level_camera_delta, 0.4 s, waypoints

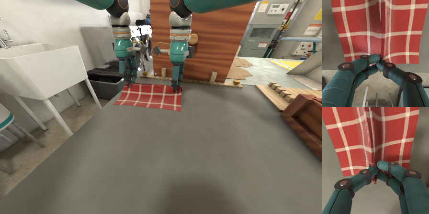R 56 187 375, 0 100 0, 26 0 96, 0, tips 0 -5 145, 12 11 146, -12 9 147. L -127 185 424, 0 100 0, -26 0 -97, 0, tips 0 11 144, 12 0 145, -12 -2 146. Base. Head 5 38. Camera 239, 0 62 79, 100 0 0

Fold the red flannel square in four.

R500499500500500500500t500512493i500493497m500487495 L499498500500500500500t500490495i500507497m500507497 B500500500
